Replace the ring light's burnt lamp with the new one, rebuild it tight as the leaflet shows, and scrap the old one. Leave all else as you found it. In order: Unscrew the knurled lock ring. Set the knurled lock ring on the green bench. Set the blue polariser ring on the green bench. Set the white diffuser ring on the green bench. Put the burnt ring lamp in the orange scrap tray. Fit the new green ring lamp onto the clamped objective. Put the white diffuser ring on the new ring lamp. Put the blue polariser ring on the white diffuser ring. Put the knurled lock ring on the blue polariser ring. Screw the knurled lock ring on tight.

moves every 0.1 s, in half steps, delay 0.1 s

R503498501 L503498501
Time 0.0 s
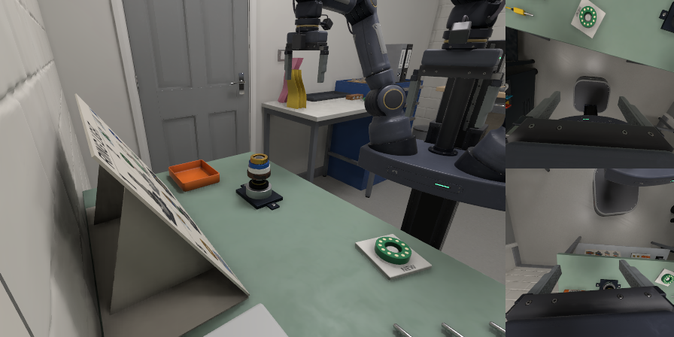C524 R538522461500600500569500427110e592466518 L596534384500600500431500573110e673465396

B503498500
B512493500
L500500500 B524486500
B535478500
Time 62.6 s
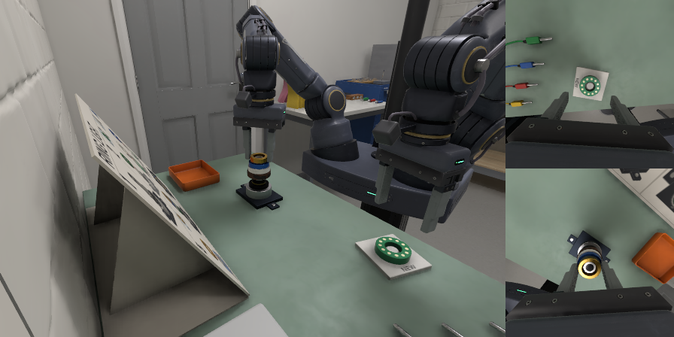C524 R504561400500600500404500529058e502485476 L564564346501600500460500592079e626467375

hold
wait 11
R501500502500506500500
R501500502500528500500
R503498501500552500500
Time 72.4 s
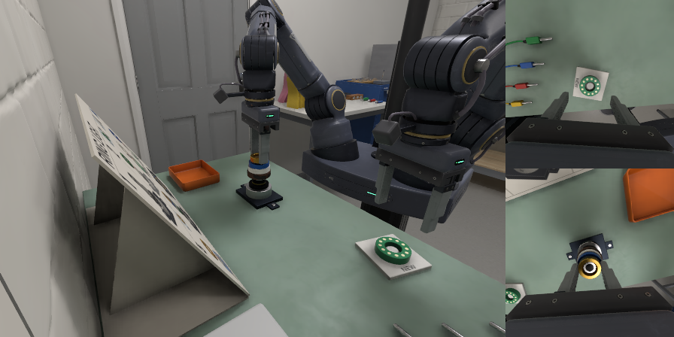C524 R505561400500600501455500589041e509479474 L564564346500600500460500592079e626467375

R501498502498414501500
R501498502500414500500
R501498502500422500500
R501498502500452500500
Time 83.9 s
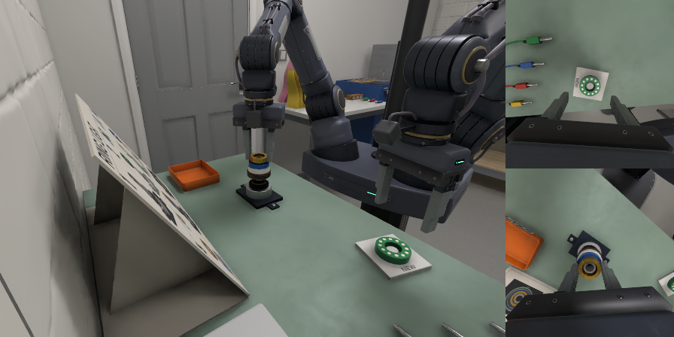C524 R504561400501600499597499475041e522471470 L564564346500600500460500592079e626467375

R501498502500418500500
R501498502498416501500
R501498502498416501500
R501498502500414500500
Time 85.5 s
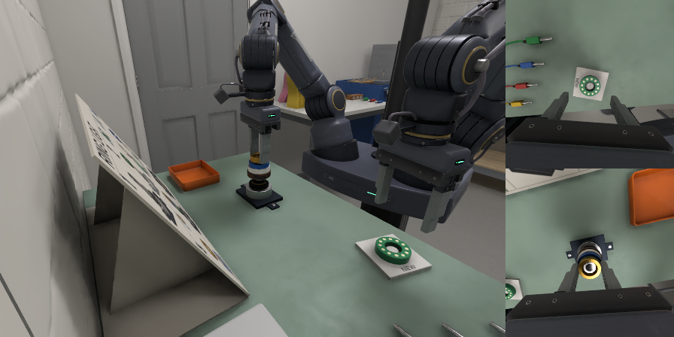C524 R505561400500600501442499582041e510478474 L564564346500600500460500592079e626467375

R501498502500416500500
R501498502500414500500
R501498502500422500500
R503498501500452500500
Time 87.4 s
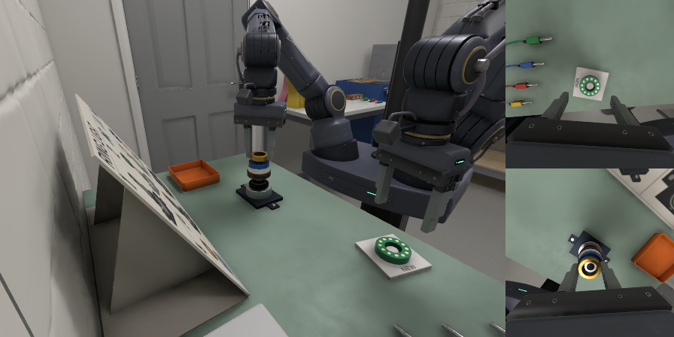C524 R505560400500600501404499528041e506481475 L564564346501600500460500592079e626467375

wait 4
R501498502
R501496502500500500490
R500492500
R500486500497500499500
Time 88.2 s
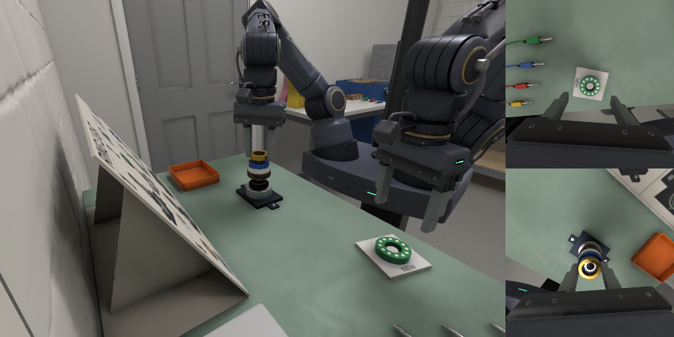C524 R505560400500600501404499528041e506481475 L564564346501600500460500592079e626467375

R502478499
R502474503498502501500
R502476513500510500500
R500484526500520500500
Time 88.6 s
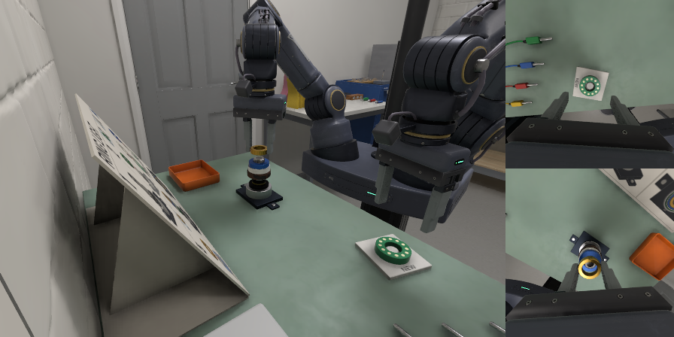C524 R505555400500600500405500531041e508479477 L564564346501600500460500592079e626467375

R497492535500530500500
R497496540500536500500
R497498543500538500500
R498500544500540500500
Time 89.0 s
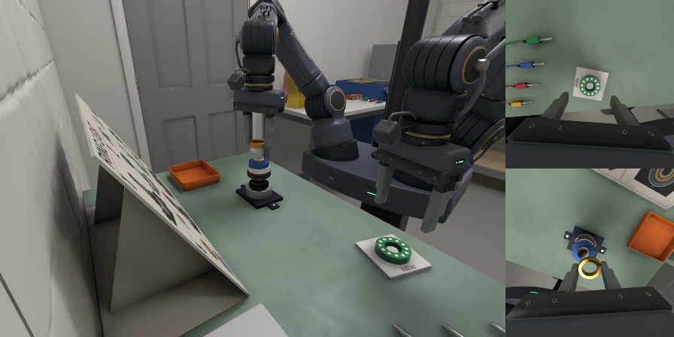C524 R504554408500600500415500552041e512476483 L564564346501600500460500592079e626467375

R498498544500540500500
R498498544500540500500
R497498543500538500500
R497500543500538500500
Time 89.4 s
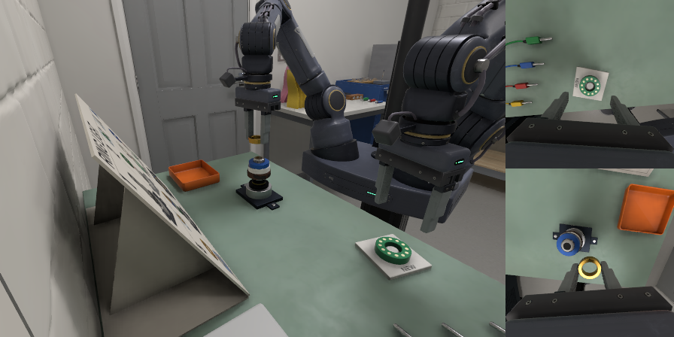C524 R503554415500600500430500572041e516473488 L564564346501600500460500592079e626467375

R497498543500538500500
R497498543502538499500
R498502542502538499500
R500508540500538500500
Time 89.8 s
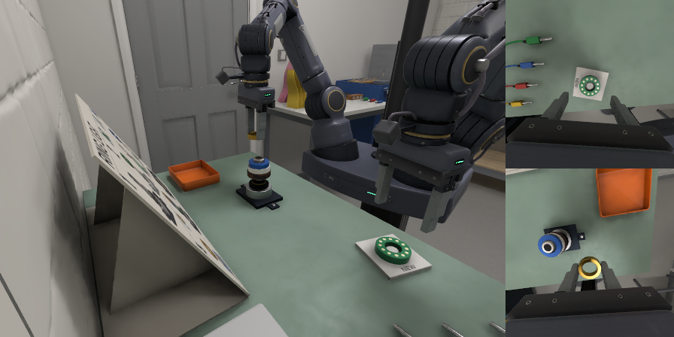C524 R502554424500600500452500588041e522470494 L564564346501600500460500592079e626467375

R501514538501538502500
R500518536501538502500
R498522534500538500500
R498522534500540500500
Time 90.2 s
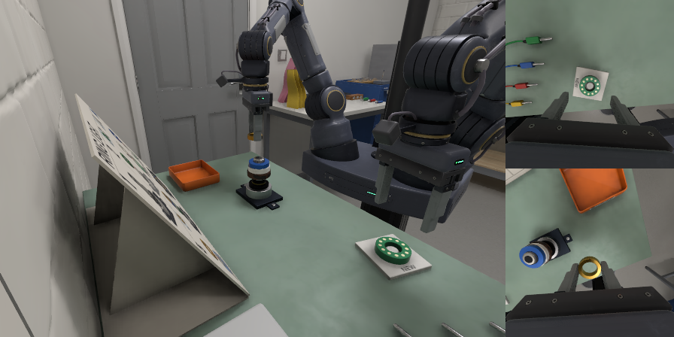C524 R502558432500600500481500598041e528467498 L564564346501600500460500592079e626467375

R498522534500540500500
R499518532500538500500
R499518532500538500500
R499520532500538500500
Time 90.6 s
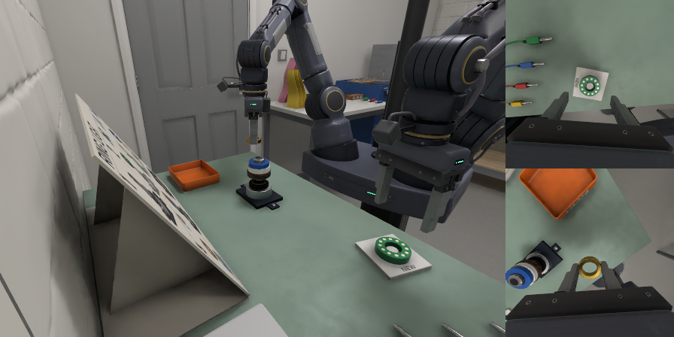C524 R501562438500600500505500600041e530467500 L564564346501600500460500592079e626467375

R500522533500540500500
R500522533500538500500
R500522533501538502500
R500520533501538502500
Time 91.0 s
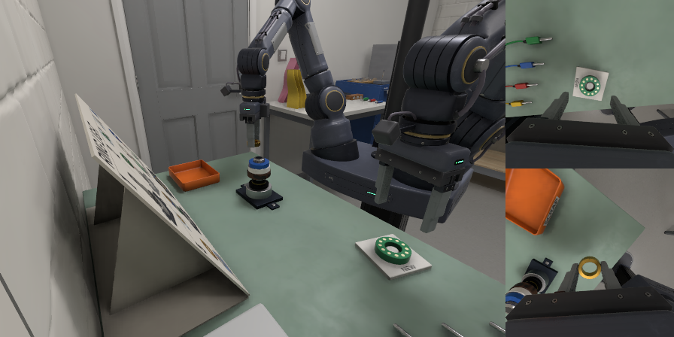C524 R501567444500600500532500595041e532466502 L564564346501600500460500592079e625467375

R500520533500540500500
R500520536500540500500
R498522534500538500500
R500524533500536500500
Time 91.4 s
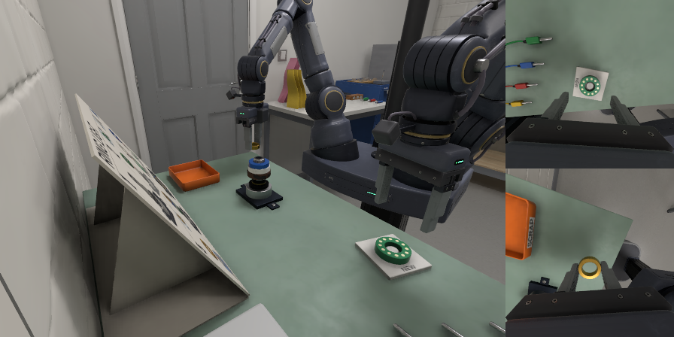C524 R500572451500600501557500582041e534466503 L564564346501600500460500592079e625467375

R500528526500530500500
R500530519500522500500
R500536512500512500500
R502538506
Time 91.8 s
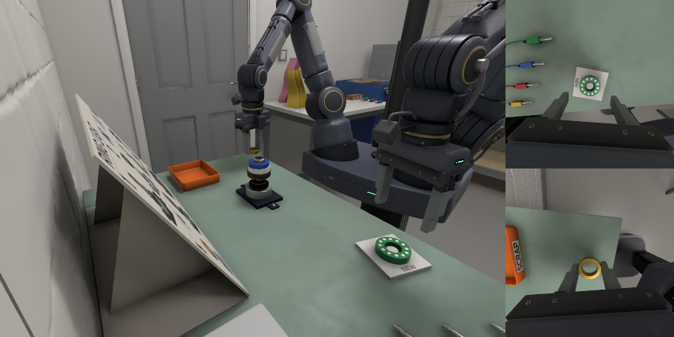C524 R500579456501600500572499569041e532466502 L564564346501600500460500592079e625467375

R503532501
R503520498
R503510501
hold
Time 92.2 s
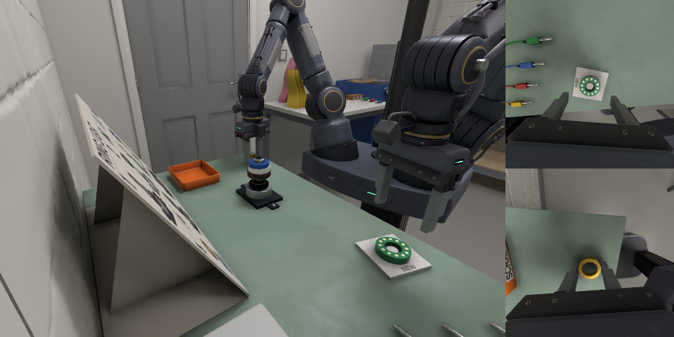C524 R500584456500600500573499569041e528468501 L564564346501600500460500592079e625467375

hold
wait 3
R502500499
R502502499
hold
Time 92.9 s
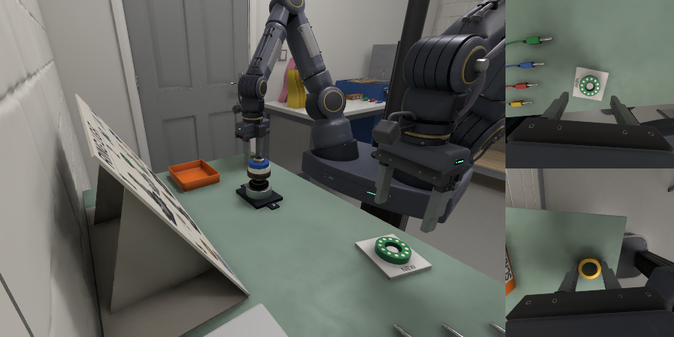C524 R500585456500600500572499569041e527468501 L564564346501600500460500592079e625467375

R501502502
hold
R503502501
R503502501
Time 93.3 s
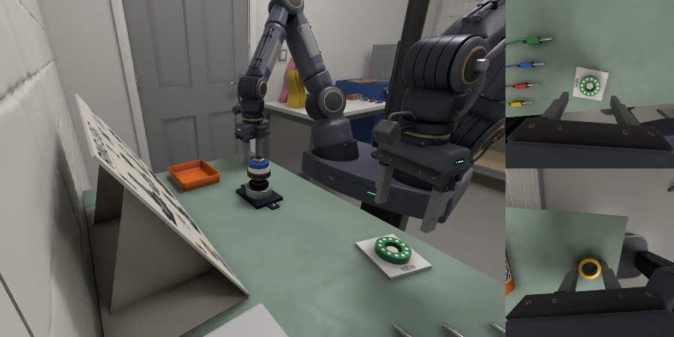C524 R500585456500600500572499569041e527468500 L564564346501600500460500592079e625467375

hold
R501500502
R502500499
R502502499
hold
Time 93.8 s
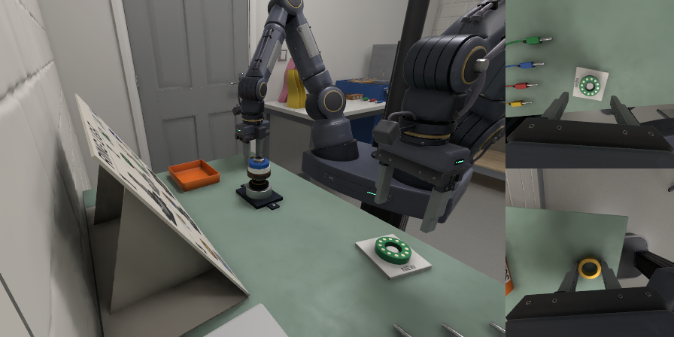C524 R500586456500600500572499569041e526469500 L564564346501600500460500592079e625467375

R501502502
R501502502
R501502502
R501498502
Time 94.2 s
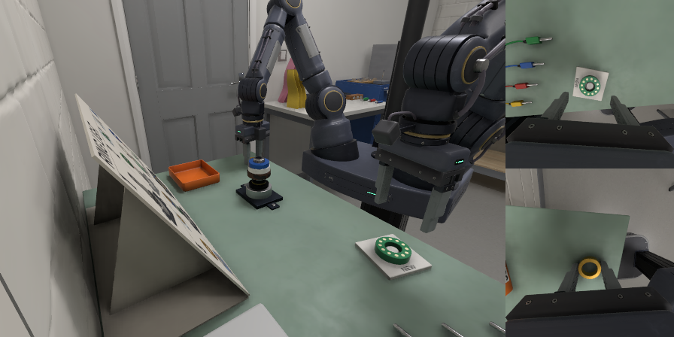C524 R500587456500600500572499569041e526469500 L564564346501600500460500592079e625467375

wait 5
R501500502500500500522
hold
hold
hold
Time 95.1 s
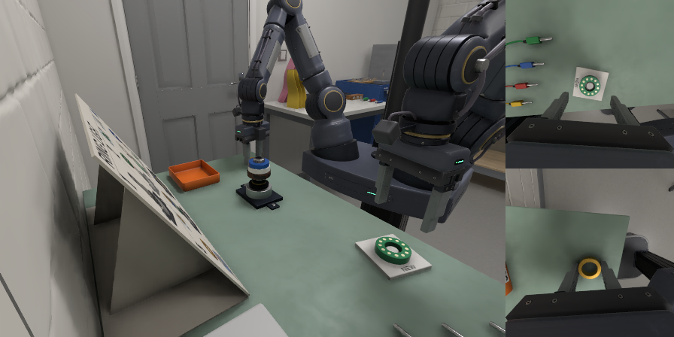C524 R500587456501600500572499569051e526469500 L564564346501600500460500592079e625467375

hold
R503498501
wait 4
R500488500499500503500
R500476500
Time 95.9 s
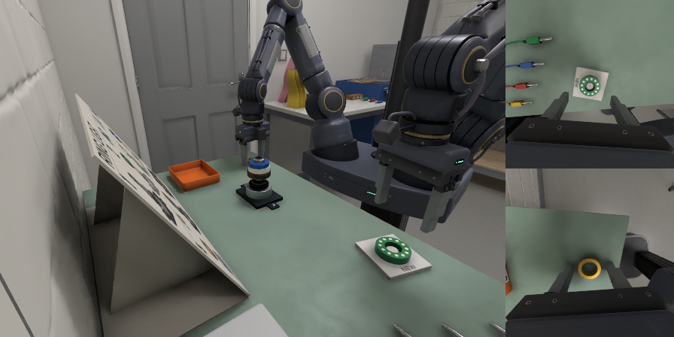C524 R500587456500600500572499569063e526469500 L564564346501600500460500592079e625467375

R503462501
R502456496
R504452481
R505454463
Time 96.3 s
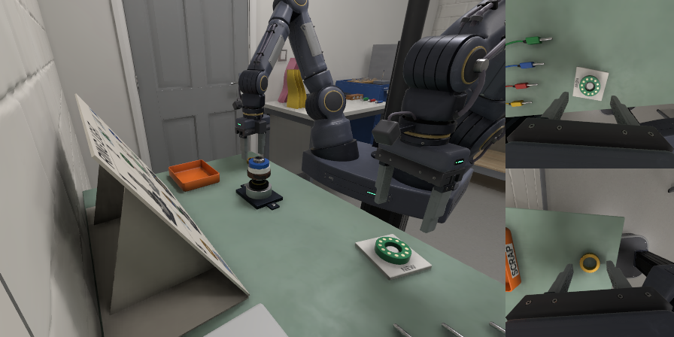C524 R500579455499600500572500569063e533466502 L564564346501600500460500592079e625467375

R507454445
R508454435
R509456430
R509458430
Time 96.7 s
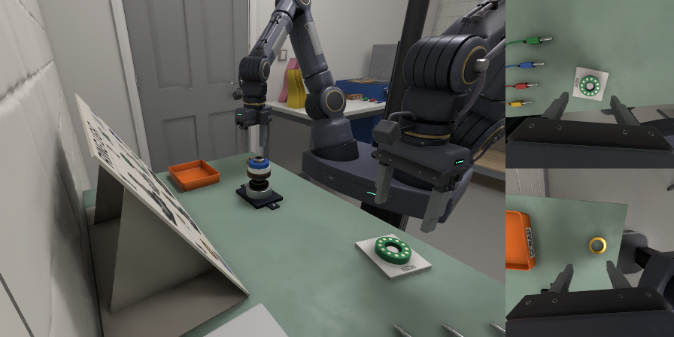C524 R501569444499600500572500569063e531466500 L564564346501600500460500592079e625467375

R509458432
R507456434
R506456432
R505460430
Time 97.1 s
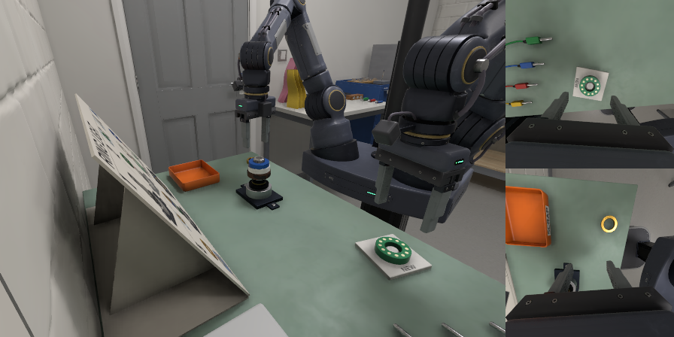C524 R502562431499600500572500569063e527467496 L564564346501600500460500592079e625467375

R505472427
R504486428
R505494430
R506498432
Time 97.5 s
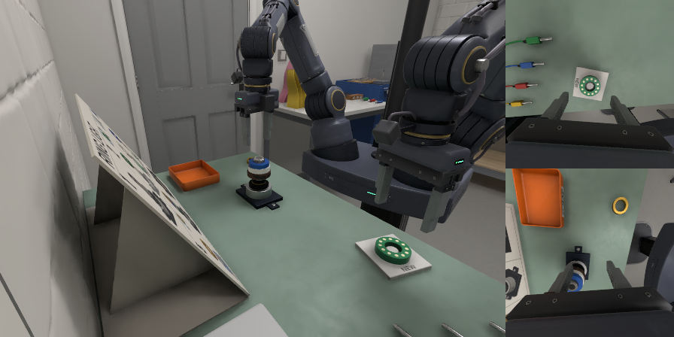C524 R503556416499600501572500569063e521470487 L564564346501600500460500592079e626467375

R508502435
R506506439
R504514459
R503524479
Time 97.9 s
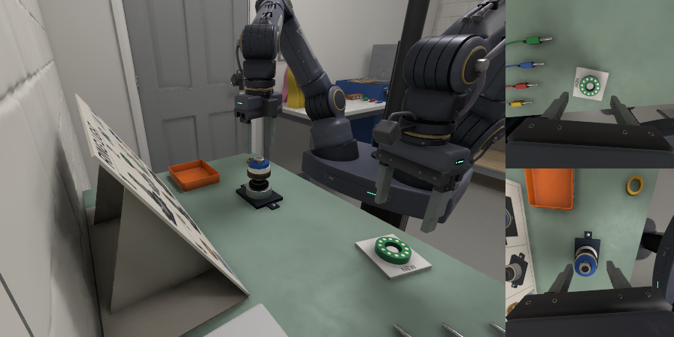C524 R504557401500600501572500569063e515474474 L564564346501600500460500592079e626467375

R502530496
R502530503
R501524504
R501518502
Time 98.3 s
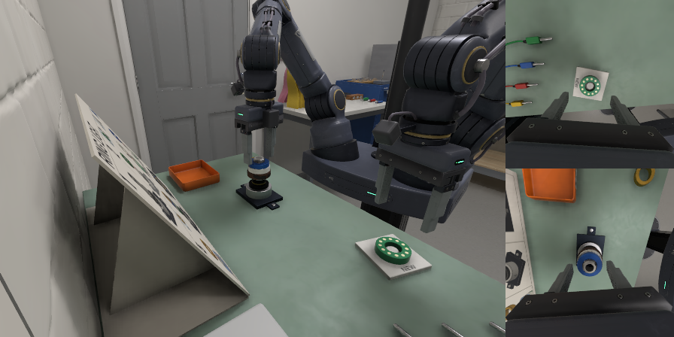C524 R505562400499600500572500569063e514475473 L564564346500600500460500592079e626467375

R501510502
hold
hold
hold
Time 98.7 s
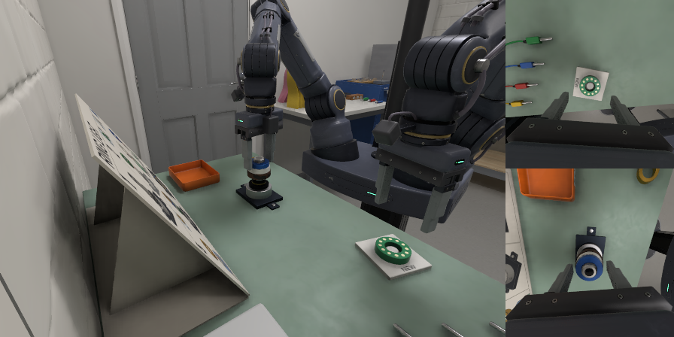C524 R505565400499600500572500569063e513476472 L564564346501600500460500592079e626467375

hold
R501498502500502500494
hold
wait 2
R501498502500498500494
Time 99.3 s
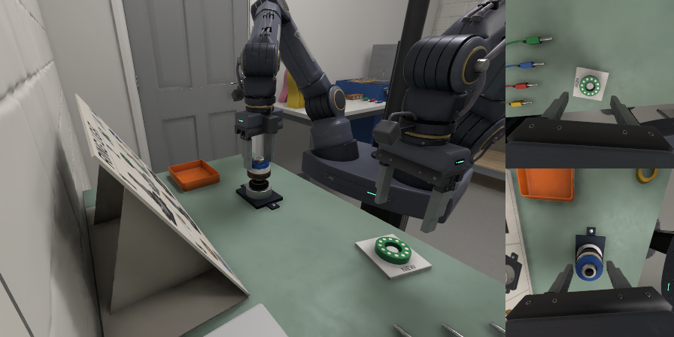C524 R504565400499600500573500568059e513476472 L564564346501600500460500592079e626467375

hold
R501498502500500500494
hold
R501500502498500501494
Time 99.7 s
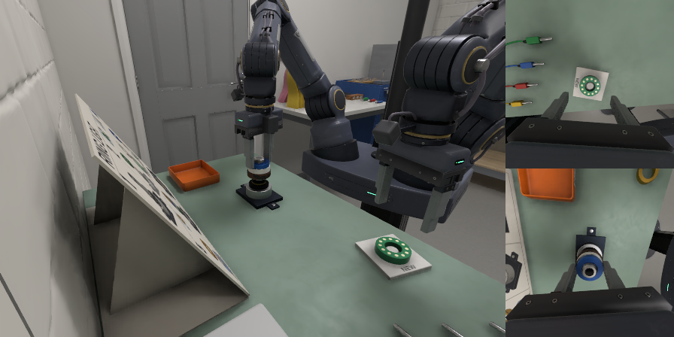C524 R504565400499600500573500569049e513476472 L564564346501600500460500592079e626467375

hold
R501500502500500500500
hold
hold
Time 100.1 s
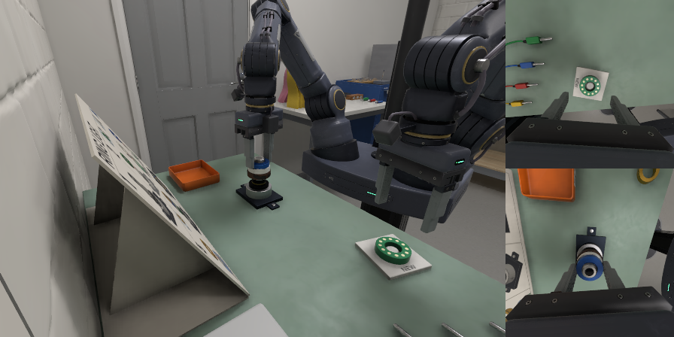C524 R504565400499600500573500569049e513476472 L564564346500600500460500592079e626467375

R501494502
R501488502
R503480501
R503476501
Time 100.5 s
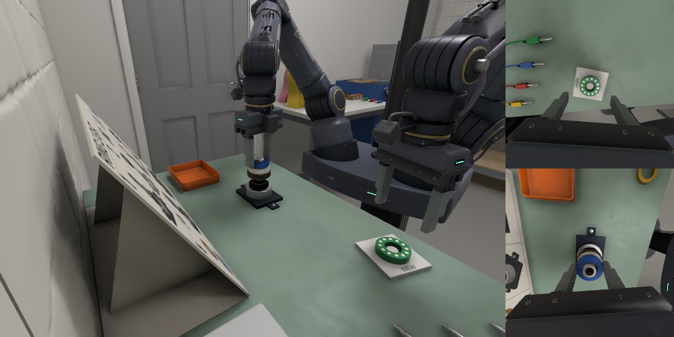C524 R504564400499600500573500569049e513476472 L564564346501600500460500592079e626467375

R503474501
R501474502
R499474503
R497476509
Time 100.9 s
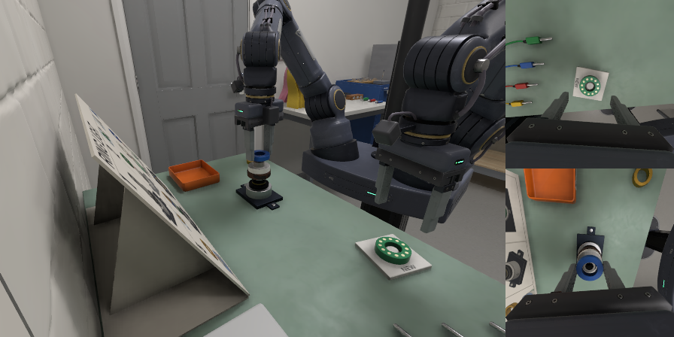C524 R505559400499600500573500569049e515475474 L564564346501600500460500592079e626467375

R488484529
R481494551
R471498566
R469500570
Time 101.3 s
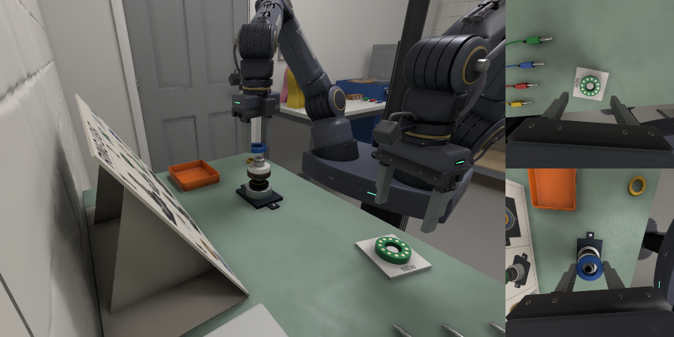C524 R502556405499600500573500569049e516473478 L564564346500600500460500592079e626467375

R468508571
R469520570
R468534568
R469544563
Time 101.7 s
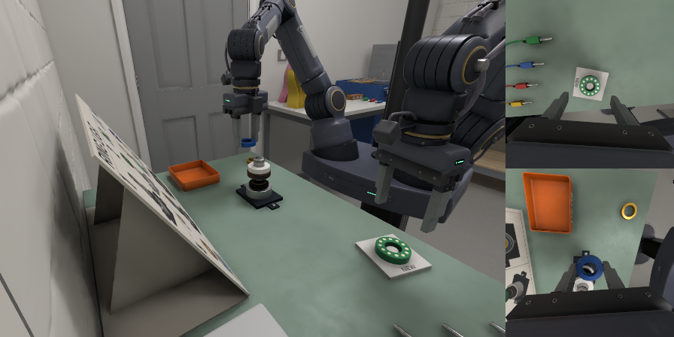C524 R495558419499600500573500569049e520471488 L564564346501600500460500592079e626467375

R472548556
R474550555
R475550557
R478550557
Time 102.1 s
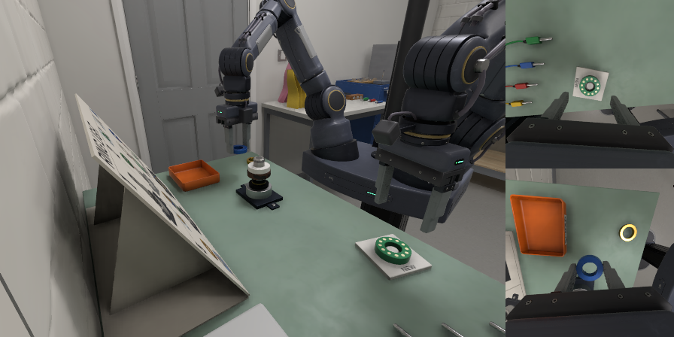C524 R489568431500600500573500569049e520471493 L564564346501600500460500592079e626467375

R484548546
R489544531e480514506
R494542516
R499538506
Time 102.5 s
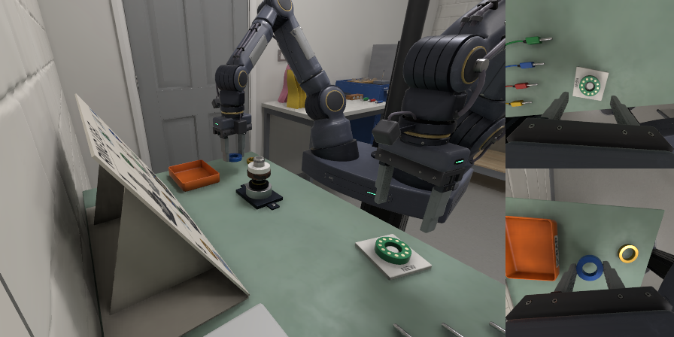C524 R485578440500600500573500569049e517473495 L564564346501600500460500592079e626467375

R502530503
R503520501
R501510502
hold
